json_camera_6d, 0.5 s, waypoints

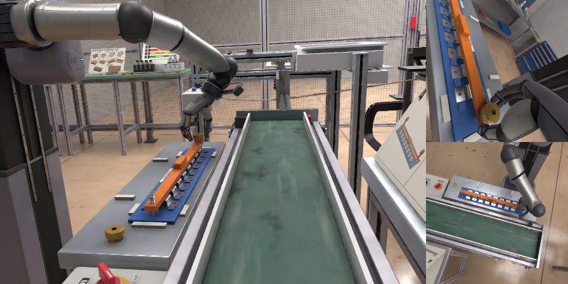R -41 -18 1020, 5 96 27, -92 15 -36, 36, tips 12 15 104, 20 64 106, 6 63 105, -8 34 55. Base. Camera 1138, -5 -96 -26
{"arm": {"position": [-0.041, -0.018, 1.020], "rotation": [0.385, 0.230, -0.894, -0.921, 0.153, -0.358], "gripper": 0.036, "thumb": [0.012, 0.015, 0.104], "index": [0.020, 0.064, 0.106], "middle": [0.006, 0.063, 0.105], "ring": [-0.008, 0.034, 0.055]}, "base": [0.000, 0.000, 0.000]}

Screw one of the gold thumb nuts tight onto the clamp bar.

{"arm": {"position": [-0.041, -0.019, 1.019], "rotation": [0.998, -0.050, -0.023, -0.009, 0.268, -0.963], "gripper": 0.036, "thumb": [0.012, 0.014, 0.104], "index": [0.020, 0.064, 0.106], "middle": [0.006, 0.064, 0.105], "ring": [-0.008, 0.034, 0.055]}, "base": [0.000, 0.000, 0.000]}
